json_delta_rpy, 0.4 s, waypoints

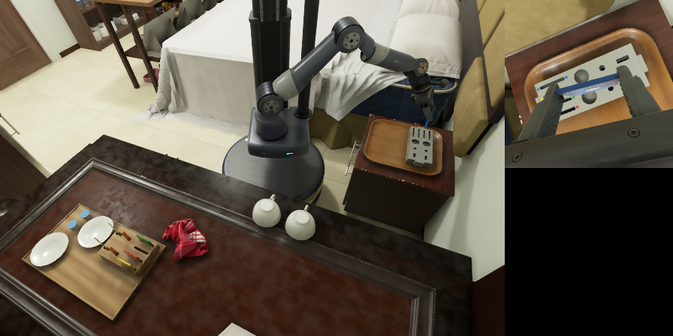R 38 688 233, 26 50 -82, 89 -45 0, 59. Base. Camera 1010 52 996, -65 -11 -75, -8 99 -8

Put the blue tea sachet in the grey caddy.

{"arm": {"position": {"x": -77.7, "y": 69.6, "z": -106.3}, "rotation": {"roll": 0.5, "pitch": -0.1, "yaw": 7.1}, "grip": 0.50}, "base": {"forward": 0.0, "left": -0.1, "turn_left": 0.0}}
